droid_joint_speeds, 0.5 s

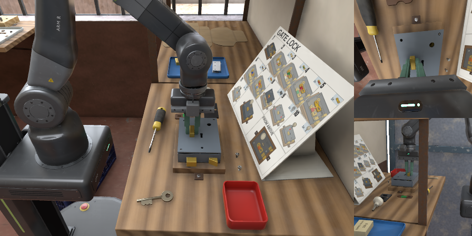R joints -10 27 106 1 47 100, 448 6 76, 0 1 -100, 100 0 0, 14. Torso joints 454. Camera 436 -558 537, -4 80 -60, 100 4 -1

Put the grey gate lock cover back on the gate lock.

[0.00, 0.02, 0.00, 0.00, -0.01, 0.00, 0.75, 0.000]
